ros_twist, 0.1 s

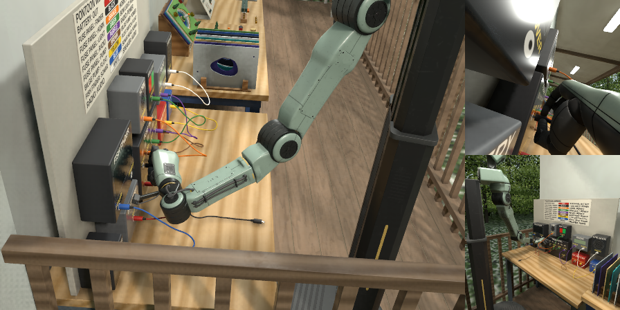R 616 151 123, 58 -58 -57, 12 -63 76, 0, tips 22 42 128, 25 68 131, 8 54 76, -13 51 67. Base. Camera 80 1264 964, 20 -82 -54, -96 -28 6

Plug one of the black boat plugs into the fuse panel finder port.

twist: {linear: {x: 0.000, y: 0.000, z: 0.000}, angular: {x: 0.06, y: -0.10, z: 0.08}}
gripper: {position: 0.000}
thumb: {thumb_x: 0.013, thumb_y: 0.048, thumb_z: -0.026}
index: {index_x: 0.006, index_y: -0.059, index_z: -0.042}
middle: {middle_x: 0.000, middle_y: 0.000, middle_z: 0.000}
ring: {ring_x: 0.000, ring_y: 0.000, ring_z: 0.011}
cmd_vel: {linear: {x: 0.000, y: 0.000}, angular: {z: 0.00}}
